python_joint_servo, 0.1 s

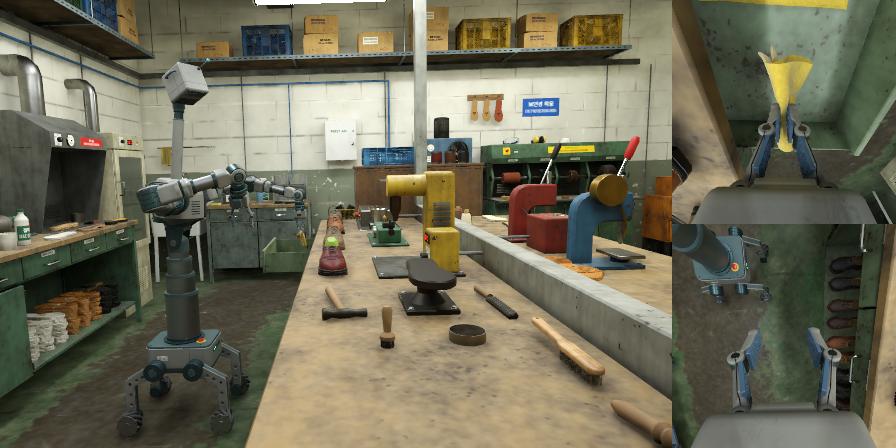R joints 128 81 -106 107 -60 94 -60, 407 -375 1017, -1 38 -93, 100 0 -1, 60. L joints 113 54 -123 72 106 -75 102, 569 457 858, 0 0 -100, -100 0 0, 6. Torso joints 275. Base. Camera 818 -2283 1242, -1 99 -12, 100 1 -3
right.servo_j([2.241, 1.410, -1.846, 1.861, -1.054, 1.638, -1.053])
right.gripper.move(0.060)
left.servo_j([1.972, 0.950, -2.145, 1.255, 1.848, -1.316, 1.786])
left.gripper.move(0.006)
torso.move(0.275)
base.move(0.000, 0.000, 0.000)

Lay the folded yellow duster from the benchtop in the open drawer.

left.servo_j([1.875, 0.904, -2.145, 1.183, 1.856, -1.230, 1.762])
